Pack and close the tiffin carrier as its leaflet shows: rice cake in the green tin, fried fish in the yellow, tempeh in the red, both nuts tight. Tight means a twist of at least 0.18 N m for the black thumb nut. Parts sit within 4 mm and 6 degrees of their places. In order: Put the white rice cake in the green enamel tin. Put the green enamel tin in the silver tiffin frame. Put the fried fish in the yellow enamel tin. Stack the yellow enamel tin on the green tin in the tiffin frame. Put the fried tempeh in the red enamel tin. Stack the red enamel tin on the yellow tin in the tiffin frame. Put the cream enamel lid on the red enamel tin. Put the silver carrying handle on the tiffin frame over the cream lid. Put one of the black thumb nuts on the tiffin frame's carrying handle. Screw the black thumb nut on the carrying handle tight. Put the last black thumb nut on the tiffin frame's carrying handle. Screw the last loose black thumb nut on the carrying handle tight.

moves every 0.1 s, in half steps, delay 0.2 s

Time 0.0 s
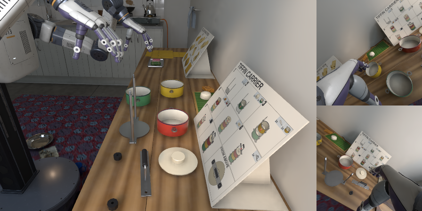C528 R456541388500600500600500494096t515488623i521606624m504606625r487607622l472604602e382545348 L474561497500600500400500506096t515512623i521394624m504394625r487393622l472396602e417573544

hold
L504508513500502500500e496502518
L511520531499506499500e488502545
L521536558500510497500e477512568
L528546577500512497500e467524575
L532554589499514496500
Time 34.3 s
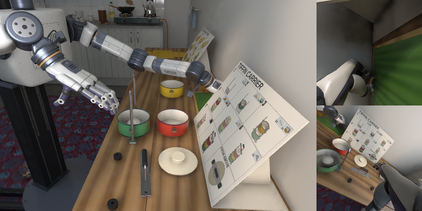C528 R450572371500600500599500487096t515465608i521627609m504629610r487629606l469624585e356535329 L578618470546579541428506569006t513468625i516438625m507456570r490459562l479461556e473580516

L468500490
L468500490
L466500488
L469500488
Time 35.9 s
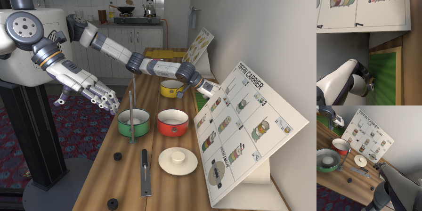C528 R450572371500600500599500487096t515465608i521627609m504629610r487629606l469624585e356535329 L567618466546579540428506569006t514468625i516437626m507456570r490459562l479461556e470586522

Lt501514500i499491500
Lt501510499m500500503r500500502l500500502
hold
L500502500t502504500
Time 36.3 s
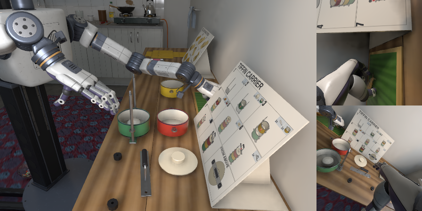C528 R450572371500600500599500487096t515465608i521627609m504629610r487629606l469624585e356535329 L567618466546579540428506569027t514483624i515425625m507456572r490459564l479461558e470586521

Lt502501500r500501501
hold
L503498503497500503500t502499500
L506494506491500508500t502499501
L510490510484502515500t502498501
L514492511481502518500t500497501
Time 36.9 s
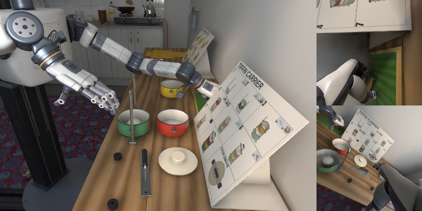C528 R450572371500600500599500487096t515465608i521627609m504629610r487629606l469624585e356535329 L567618466545580540428506569031t514486624i515424625m507456574r490460566l479461559e470585521

L517494514481504521500
L514498514481504521500t499498500
L514496514481504521500
L514498514481502521500
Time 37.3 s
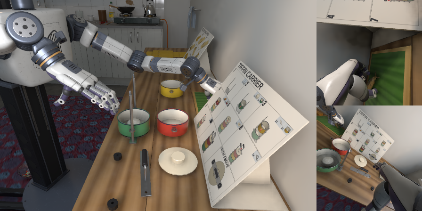C528 R450572371500600500599500487096t515465608i521627609m504629610r487629606l469624585e356535329 L569617468536588531428505569028t516483625i515424625m507456574r490460566l479461559e471583522

L515500513483502520500
L511510511484502518500
L508512509489502511500
hold
